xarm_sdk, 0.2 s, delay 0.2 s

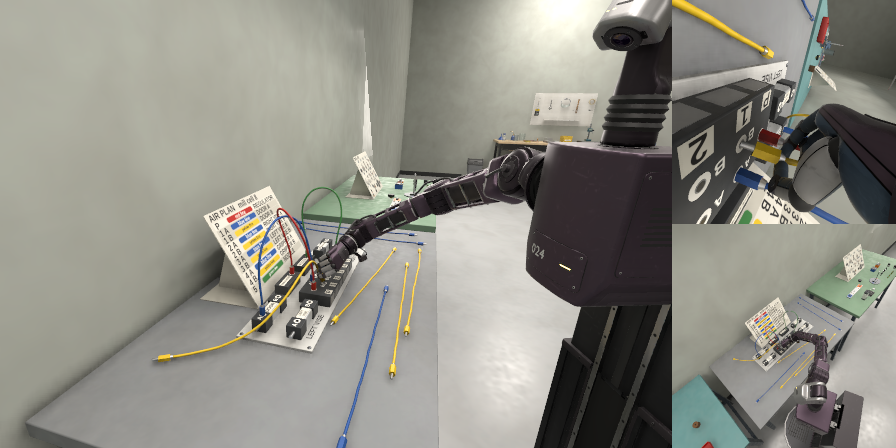R 477 -461 80, 84 -8 -53, 9 100 0, 0, tips 14 30 90, 16 45 92, 6 38 52, -8 37 46, -18 35 42. Base. Camera 499 452 541, -8 -95 -31, -100 8 2
arm.set_servo_cartesian([476.9, -461.0, 79.9, 179.6, 57.7, 174.3])
arm.set_gripper_position(0)
arm.move_thumb(14.4, 30.4, 90.2)
arm.move_index(16.1, 45.2, 91.6)
arm.move_middle(5.8, 38.5, 51.8)
arm.move_ring(-8.4, 36.6, 46.2)
arm.move_little(-18.4, 35.3, 42.0)
base.move(0.0, 0.0, 0.0)

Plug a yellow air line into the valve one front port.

arm.set_servo_cartesian([469.4, -464.8, 79.8, 180.0, 57.0, 174.7])
arm.move_thumb(15.9, 42.0, 83.9)
arm.move_index(17.9, 34.0, 85.0)
arm.move_middle(5.8, 37.5, 52.8)
arm.move_ring(-9.0, 36.3, 46.3)
arm.move_little(-18.9, 35.3, 41.8)
